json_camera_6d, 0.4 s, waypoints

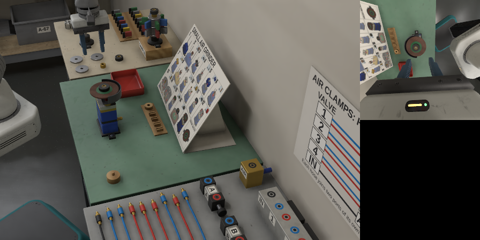R -280 -229 1587, 0 79 62, -95 20 -25, 46. Base. Camera 1128, 1 -79 -62
{"arm": {"position": [-0.280, -0.229, 1.587], "rotation": [0.316, 0.585, -0.746, -0.949, 0.198, -0.247], "gripper": 0.046}, "base": [0.000, 0.000, 0.000]}

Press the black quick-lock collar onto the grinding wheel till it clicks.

{"done": true}
